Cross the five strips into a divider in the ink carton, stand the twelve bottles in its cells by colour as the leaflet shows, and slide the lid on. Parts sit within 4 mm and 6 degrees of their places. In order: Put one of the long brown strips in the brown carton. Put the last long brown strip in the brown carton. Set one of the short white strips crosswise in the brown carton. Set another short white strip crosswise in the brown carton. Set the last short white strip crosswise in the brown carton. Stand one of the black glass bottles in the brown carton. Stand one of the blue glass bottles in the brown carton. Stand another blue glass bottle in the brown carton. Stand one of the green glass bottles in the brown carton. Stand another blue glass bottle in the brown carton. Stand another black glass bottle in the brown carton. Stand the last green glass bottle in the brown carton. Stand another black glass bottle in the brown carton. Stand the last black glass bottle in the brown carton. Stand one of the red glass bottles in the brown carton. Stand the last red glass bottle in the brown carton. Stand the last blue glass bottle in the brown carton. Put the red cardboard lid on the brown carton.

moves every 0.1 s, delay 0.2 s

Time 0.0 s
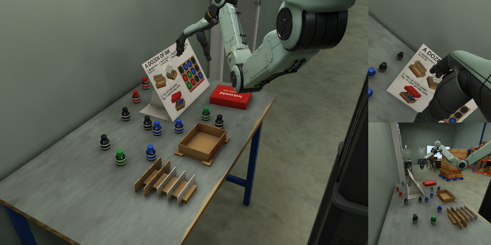C534 R509629570500600500409500542115t519487648i527625649m505626650r484626645e553618490

hold
Rm500498500
Ri497500500m500477498r500488501
Ri495500500m501448482r500451492
Ri493500499m502435455r502430465
Rm502453450r503440438
Rm502480464r504472445
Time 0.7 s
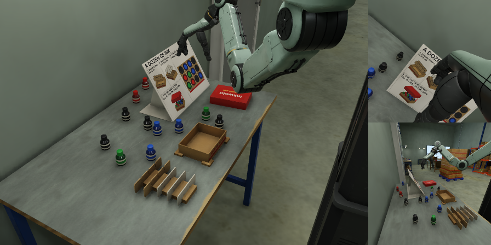C534 R509629570500600500409500542099t519487648i524624649m506586640r483592643e553618490

hold
Rm500498492r500500491
Rm500500494r500500497
Rm500500496 B499500498
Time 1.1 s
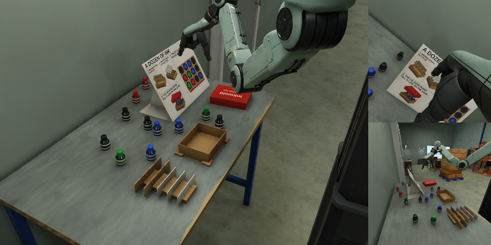C534 R509629570500600500409500542081t520487647i520621650m508553595r487549582e553618490

B497500492
B494500484
B491500477
R503499500 B487500470
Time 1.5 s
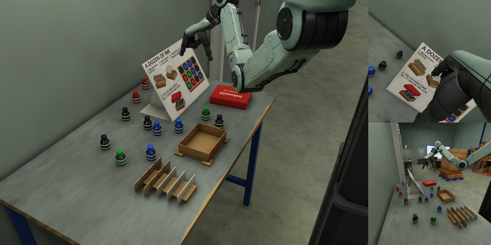C534 R512629570500600500410500544081t520487647i520621650m508553590r487549580e554618491

B484501463
B482501456
B481501451
B478501447
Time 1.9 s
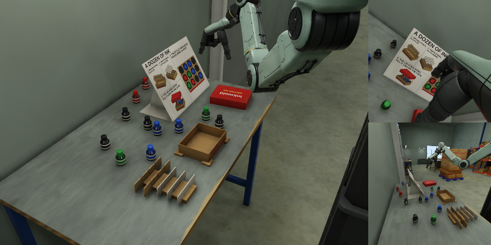C534 R535629574500600500415500553081t520487647i520621650m508553590r487549580e566618491

R501500500 B476501443
B475501439
B474502436
B473502434
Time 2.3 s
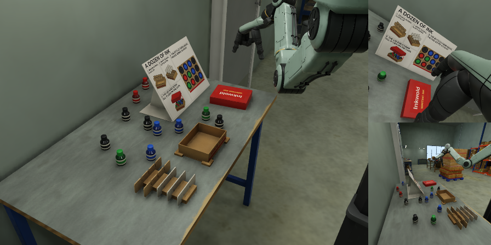C534 R573629575500600500425500566081t520487647i520621650m508553590r487549580e589618488

B473502436
B473502436
B474502436
B475502439
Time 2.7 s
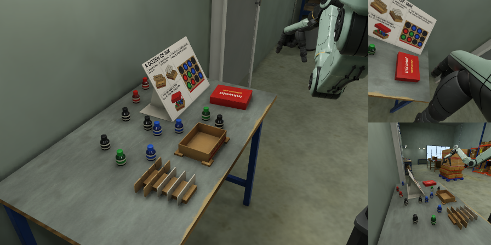C534 R618629568500600500440500580081t520487647i520621650m508553590r487549580e615618479

B476502442
B477501446
B479501450
B481501454
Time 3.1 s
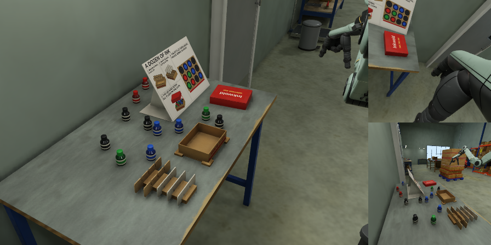C534 R658629553500600500457500590081t520487647i520621650m508553590r487549580e638618466

B483501459
R498500501 B486501466
B489501473
B492501480
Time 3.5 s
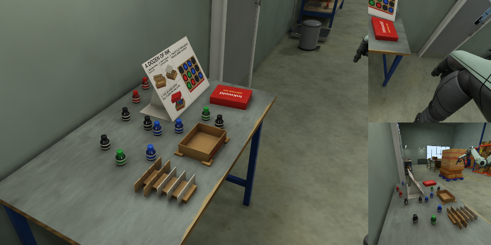C534 R684629538500600500469500595081t520487647i520621650m508553590r487549580e654618454

B495501487
R498500501
hold
hold
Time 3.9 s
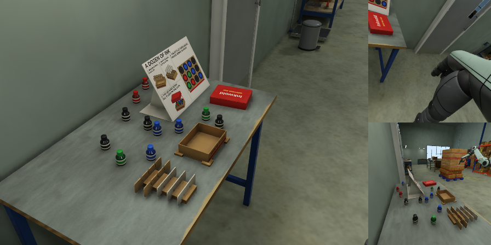C534 R693629531500600500474500597081t520487647i520621650m508553590r487549580e660618447

hold
hold
R491500496t500502500i500499500 B500500500
R479501493t500505501i500496500
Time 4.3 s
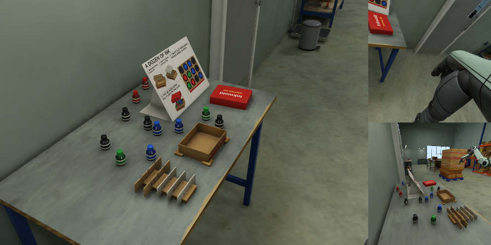C534 R692629531500600500474500597081t520487647i520621650m508553590r487549580e660618447

R467504490500499500500t500508501i500493500
R460508488t500509501i500494499
R455511486500498500500t500510500
R452512485500497501500t500511500i500495499
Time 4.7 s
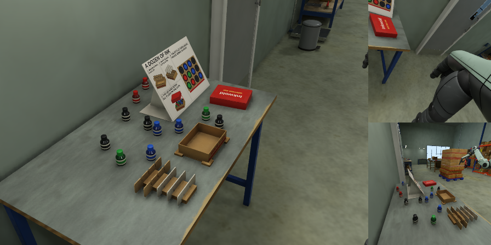C534 R682630528500600500474500596070t520494649i520612652m508553590r487549580e655623445

R451513485500496501500t500511500i500493500
R451513485500496501500t500511500i500491500
R451513484500496501500t500511500i500489500
R451514484500495501500t500510500i500489500
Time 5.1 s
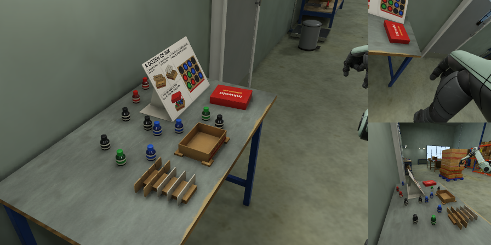C534 R660636522500600501469499595053t520507649i520605650m508553590r487549580e643633438

R451514485500495501500t500510500i500489500
R451513485500495501500t500509500i500490500
R451513485501495501500t500509500i500489500
R452513485501496501500t500509500i500489500
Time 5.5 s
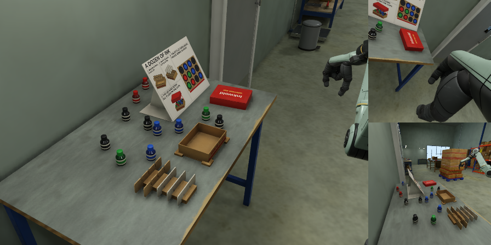C534 R638642515500600502463498593033t520519649i520591650m508553590r487549580e630641430

R452513484500496501500t500510500i500494500
R451513484500495501500t500509500i500494500
R451513485501495501500t500502499i501494499m500500499
R452513485501495501500t501510497i502484496m500500497r500500497
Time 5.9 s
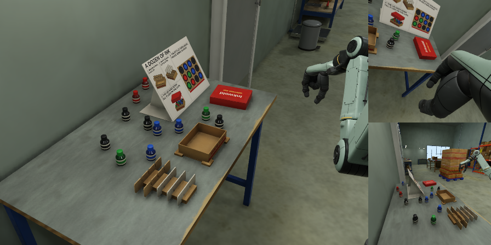C534 R616647508499600503457497590017t520531649i520580650m508553590r487549580e620647419

R452514485500496501500t500501500i500499500m500499500r499500500
R452513485501496502500t500504499i500497499m500500501
R452513484501495502500t500510498i501492498m500500498r500500498
R452513484501495501500t499499501i499504501m500501500r500500501
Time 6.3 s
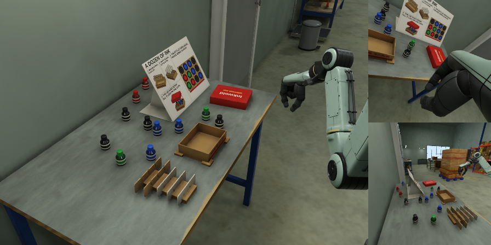C534 R595653501499600504451496587006t520537648i521571649m508552589r486548578e613650409

R452513485501495501500m500500501
R451513485500495502500r500500502
R451513485500496502500
R452513485501496501500
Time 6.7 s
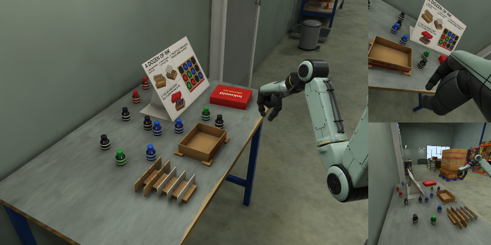C534 R573659495498600505445495583007t519537648i521575650m508553589r486548580e610651400

R452514484501495501500i500501500
R452513485501495502500
R451513486501496502500
R451513485501496501500
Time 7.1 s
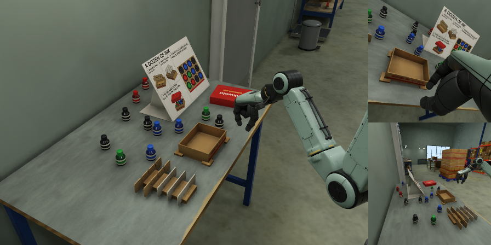C534 R551665488497600505439494579010t519536649i521576650m508552590r486548580e609651396

R451513485501495501500
R451513485500495502500
R452513485500496502500
R452513486501496502500
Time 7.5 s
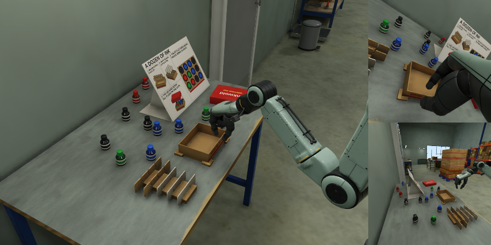C534 R529671481496600506434493575010t519535649i521576650m508552590r486548580e606651397

R451513486501495502500
R451513486500495502500
R451513485500496501500
R451513485501496501500
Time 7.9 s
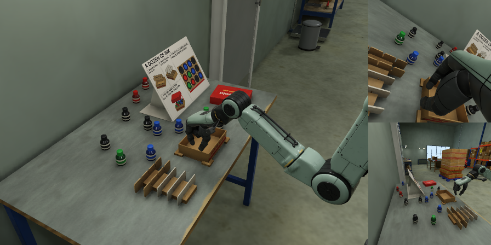C534 R507677474494600507429491570010t519535649i521576650m508552590r486548580e599650400

R451513486501496502500
R452513486500497502500
R455513487500498501500
R460513489
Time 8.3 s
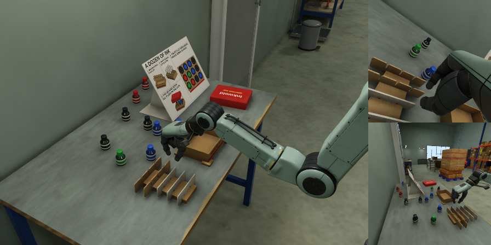C534 R485683468493599507425490566010t519535649i521576650m508552590r486548580e589648403

R469511491
R479509494
R490505498
hold
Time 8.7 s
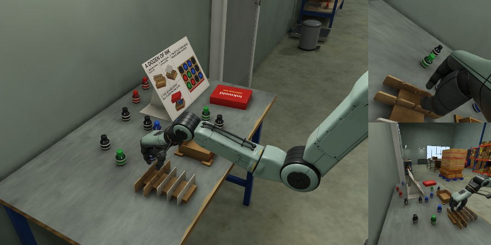C534 R469689462493600507424490565010t519535649i521576650m508552590r486548580e578644405

R500500501500499501500
hold
hold
R498503505500501500500
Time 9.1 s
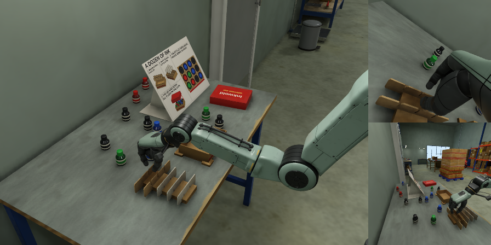C534 R468690462492599507424489564010t519535649i521576650m508552590r486548580e576643406

R496506509
R497509507
R500511503
R500511500
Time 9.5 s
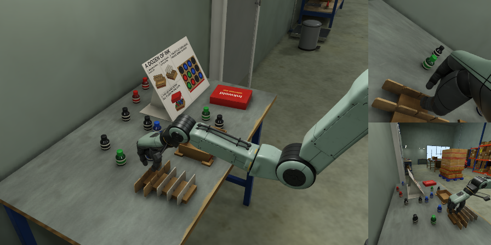C534 R467692465492599507424489565010t519535649i521576650m508552590r486548580e575643407

R500510499
R500506500
hold
hold
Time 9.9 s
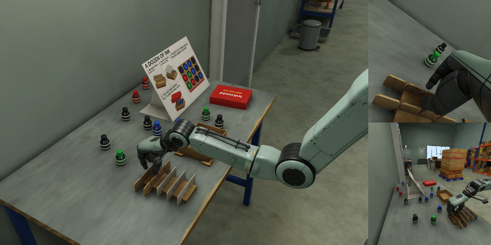C534 R467696465492599507424489565010t519535649i521576650m508552590r486548580e574643407

hold
Rt500504500i500497500
Rt500506500i500495500
R500501500
Rt501505500i501495500
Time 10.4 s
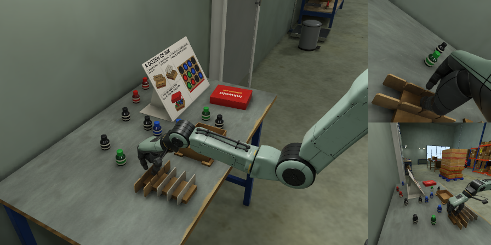C534 R467697465492599507424489565007t519537649i521575650m508552590r486548580e575643407

Rt501505500i501495500
Rt500505500i501495500
Rt500505500i501495500
Rt499505500i500495500
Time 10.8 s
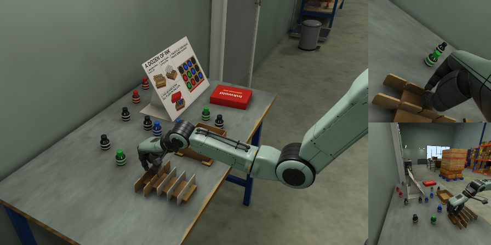C534 R467697465492599507424489565000t520544649i522569650m508552590r486548580e575643407

Rt500502500
Rt500504498i500495498m500500499r500500499
Rt501508497i501492497m500500496r500500496
Rt502511496i502491496
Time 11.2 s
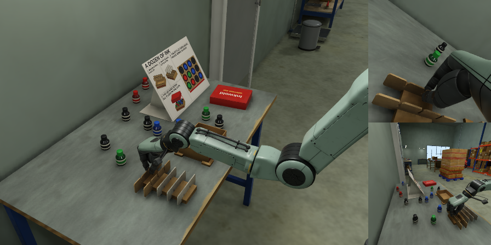C534 R467697465492599507424489565000t519546649i522566651m508552590r486548580e575643407

Rt501510497m500500496r500500496
R500498500t501511497i501490497m500500496r500500497
R500491500t501510497i501490497m500500496r500500497
R500483500m500500496r500501497
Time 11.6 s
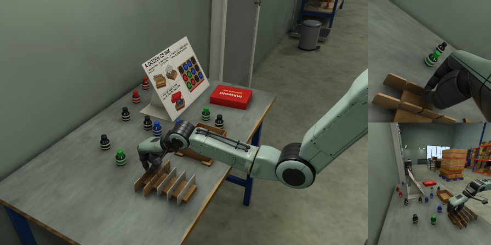C534 R467697465492599507424489565000t519548648i522565650m508553585r486549575e575643407

R501478500m500500496r500501497
R503475502
R507474508m500500497r500501497
R513475515m500501497r500501497
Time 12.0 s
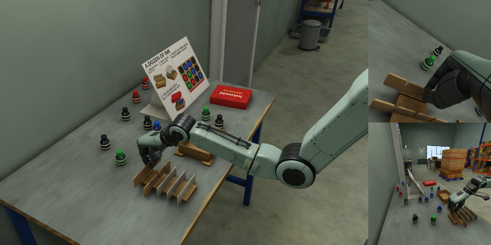C534 R467689465492599507425489565000t519548649i522565650m508553580r486550571e575643407

R521482524
R528490531m500501498r500501498
R532496535
R534499537
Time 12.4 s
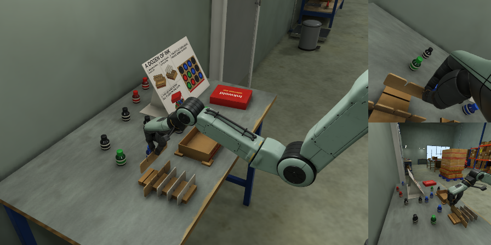C534 R474680473492599507424489565000t519548649i522565650m508554577r486551568e577643409

R534501537
R534501537
R535501537
R535501538
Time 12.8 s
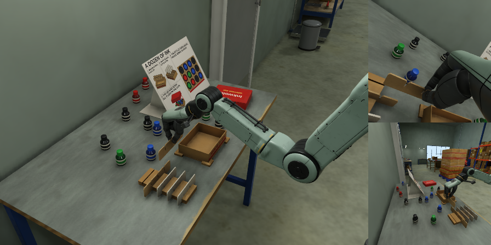C534 R489679489491599507424489564000t519548649i522565650m508554576r486551567e583644413

R533501537
R532501535
R528502530
R523503525
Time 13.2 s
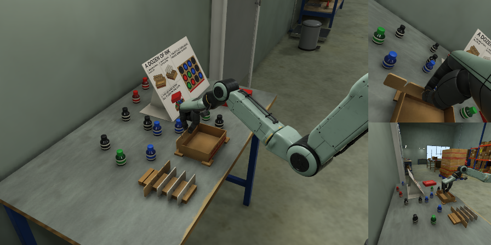C534 R505680506491599507424489564000t519548649i522565650m508554576r486551567e587644419

R515506516
R508508508
R503505503
hold
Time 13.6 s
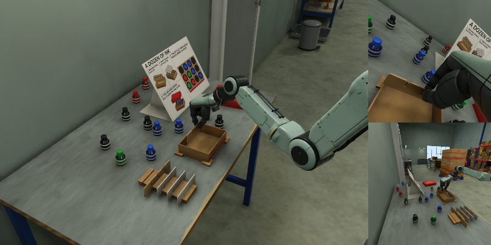C534 R514682515492599507424489565000t519548649i522565650m508554576r486551567e590643424

hold
R500500500
hold
R501504500500500501500
R503507499
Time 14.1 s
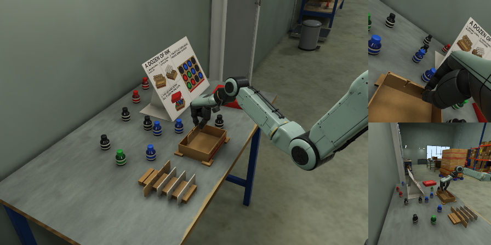C534 R514683516492599507424489565000t519548649i522565650m508554576r486551567e590643424

R503505498501500501500
R501501499
hold
hold
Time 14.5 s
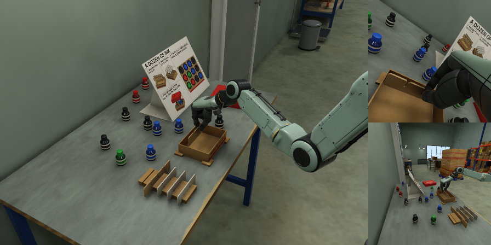C534 R515685515490599508425488565000t519548649i522565650m508554576r486551567e591643423

R499505500
R499510500499499500500
R500512500
R500513501
